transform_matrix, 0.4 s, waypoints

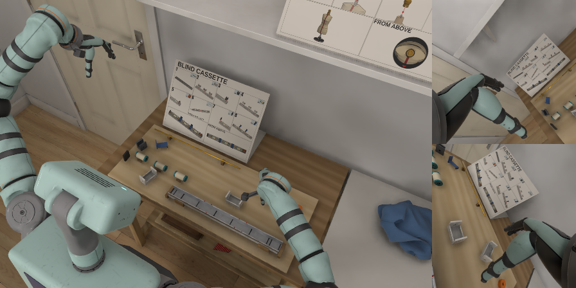R 542 -220 169, 5 0 -100, 89 45 4, 81, tips 13 -10 103, 18 89 104, 3 90 105. L 484 310 505, 0 0 -100, -100 0 0, 81, tips 13 10 103, 18 -89 104, 3 -90 105. Base. Camera -36 -375 1128, 54 31 -78, 50 -87 0
right matrix: -0.451 0.891 0.050 0.542 0.892 0.451 0.000 -0.220 -0.023 0.045 -0.999 0.169; gripper: 0.081; thumb: 0.013 -0.010 0.103; index: 0.018 0.089 0.104; middle: 0.003 0.090 0.105
left matrix: 0.001 -1.000 -0.001 0.484 -1.000 -0.001 -0.002 0.310 0.002 0.001 -1.000 0.505; gripper: 0.081; thumb: 0.013 0.010 0.103; index: 0.018 -0.089 0.104; middle: 0.003 -0.090 0.105
base: 0.000 0.000 0.000

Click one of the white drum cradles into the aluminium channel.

right matrix: -0.420 0.908 -0.003 0.533 0.908 0.420 -0.001 -0.227 0.001 -0.003 -1.000 0.163; middle: 0.003 0.089 0.105
left matrix: 0.001 -1.000 -0.001 0.485 -1.000 -0.001 -0.001 0.311 0.001 0.001 -1.000 0.505
